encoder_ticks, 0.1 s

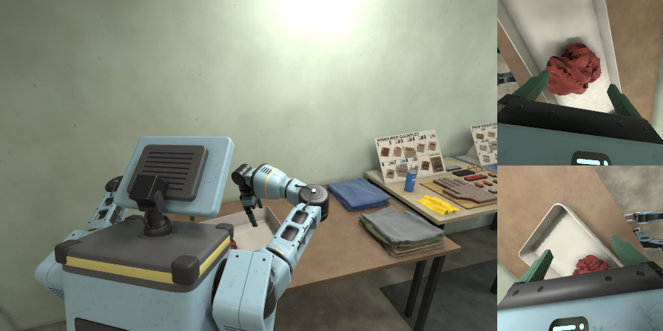R joints 121 28 -90 97 91 -102 -21, 500 -145 290, 10 -19 -98, -99 0 -10, 110. L joints 121 27 -90 97 92 -102 -21, 499 141 292, 10 20 -97, 99 0 10, 110. Torso joints 465. Base. Camera -339 -388 906, 88 27 -40, 26 -96 -9
3420,2366,1021,3152,3085,884,1804,110,3425,2357,1020,3149,3090,882,1809,110,465,0,0,2048

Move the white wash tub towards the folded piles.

3421,2366,1021,3152,3085,884,1804,110,3425,2357,1020,3149,3090,882,1809,110,465,-1,7,2047
